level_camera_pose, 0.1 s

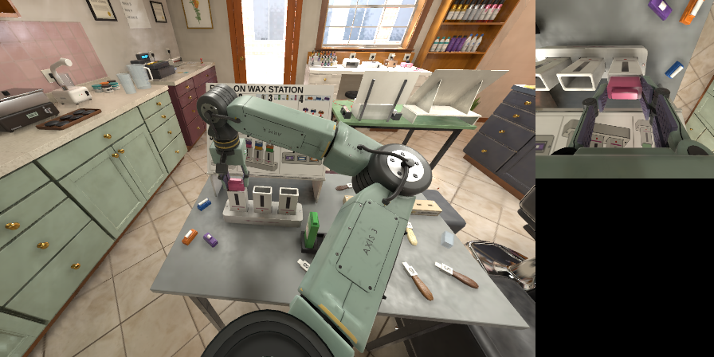R -100 371 425, 2 99 14, -100 0 10, 49. Base. Camera 538, 0 65 76, 100 0 0
R475593356502599514400500510049 B500500500

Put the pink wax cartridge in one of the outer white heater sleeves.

R475595356502599514400500509040
